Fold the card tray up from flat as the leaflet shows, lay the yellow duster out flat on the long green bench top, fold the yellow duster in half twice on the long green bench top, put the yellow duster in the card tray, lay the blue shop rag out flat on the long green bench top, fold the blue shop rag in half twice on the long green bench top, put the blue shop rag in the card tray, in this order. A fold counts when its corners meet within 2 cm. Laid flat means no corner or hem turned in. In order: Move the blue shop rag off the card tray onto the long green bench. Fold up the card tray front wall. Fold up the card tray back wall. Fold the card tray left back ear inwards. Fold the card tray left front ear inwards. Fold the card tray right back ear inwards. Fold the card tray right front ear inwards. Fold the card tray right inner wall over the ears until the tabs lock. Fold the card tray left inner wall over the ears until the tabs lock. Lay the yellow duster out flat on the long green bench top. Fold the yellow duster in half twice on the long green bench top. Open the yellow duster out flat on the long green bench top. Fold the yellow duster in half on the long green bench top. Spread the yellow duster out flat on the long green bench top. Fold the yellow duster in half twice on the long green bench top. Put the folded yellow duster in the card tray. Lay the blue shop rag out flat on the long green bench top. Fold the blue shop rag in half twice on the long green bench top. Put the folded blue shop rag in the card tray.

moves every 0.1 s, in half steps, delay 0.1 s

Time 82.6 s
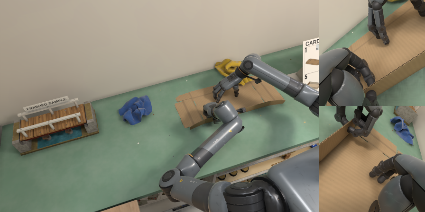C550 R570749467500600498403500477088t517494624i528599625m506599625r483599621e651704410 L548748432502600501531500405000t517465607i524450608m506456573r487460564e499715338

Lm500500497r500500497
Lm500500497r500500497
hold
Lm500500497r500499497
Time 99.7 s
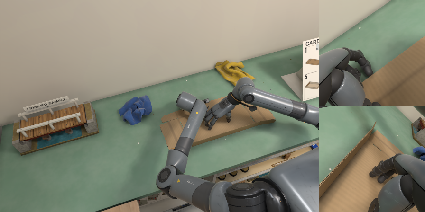C550 R554750427497600500406498467088t517495624i528599625m506600625r483599621e656716400 L522753448519598496516492402030t517485608i527421609m506456575r487460566e496711339

Rm500503502 L499508497i499505499
Rt502509501 L500508496498500499500i499506499
R500532500m500503501 L500508496
hold
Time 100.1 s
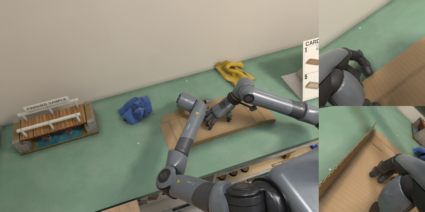C550 R554750427497600500406497467089t517494623i528599625m506599625r483599621e656716400 L522753448519598496517493402031t517485608i527420610m506456575r487460566e496712339

R500530500 L499508497i499509498
hold
Li499510498
Li499510497
Li499511497
hold
Rt501510502 Li499512497
hold
L497502501500500500500i499513497
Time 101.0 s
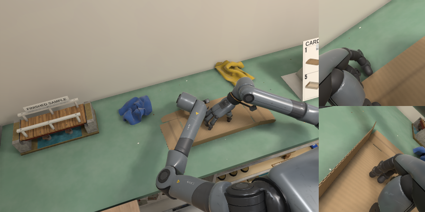C550 R554750427498600500406498467089t517494623i528599625m506600625r483599621e656716400 L522753448519598496517493402031t517485608i527420610m506456575r487460566e496712339

L499504497i499513496
Rm500502500 L500502496498502499500
L500502496i499512496
Rt501510502 L502500496i499512496
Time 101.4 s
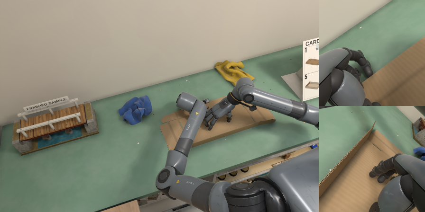C550 R554750427498600500406498467089t517494623i528599625m506600624r483599621e656716400 L522753448519598496517492402030t517485608i527422609m506456575r487460566e496712339

L502498496
L502498496i499512496
Rt500511502m500500501 L501498498
L503498499
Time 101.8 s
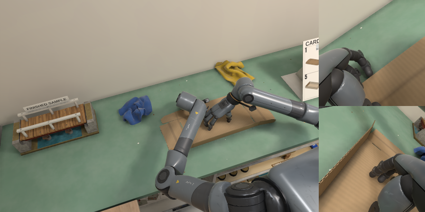C550 R553750427498600500406498467089t518494624i528599625m506601624r483599621e656716401 L522752448519598495517492402030t517485608i527422609m506456575r487460566e496711338

Rt499511502 L503496499
Rm500499502
L503500497
hold
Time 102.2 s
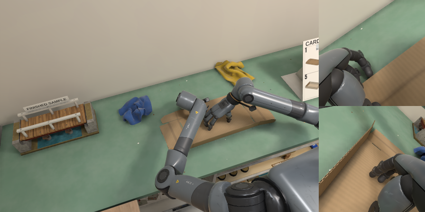C550 R553750427498600500406498467089t518494624i528599625m506601624r483599621e656716401 L522751448519598495517492402029t517485608i527423609m506456575r487460566e496711339

Rm500498502
Rt498511502
Rm500498501
hold
L503502499i499511495
hold
Rt498510501m500497501 L503500497
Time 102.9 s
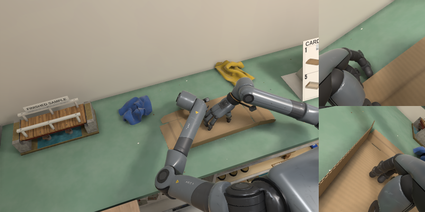C550 R553750427498600499406498467089t518494624i528599625m506600625r483599621e656716400 L522751447519598495517492402029t517485608i527423609m506456575r487460566e495711339

L504496495i499510496
Rt497510501 L504492495
L502490496i500502500
L498492499i501493503
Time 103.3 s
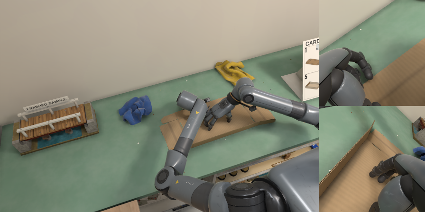C550 R553750427498600500405498468089t517494623i528599625m506601624r483599621e656716400 L522750446519598495517492402025t517485608i526432605m506456575r487460566e495711338

R501530503 L498496499i501491504
Rm500496502 L498494499
L500494500
Rt498511502 L501496498
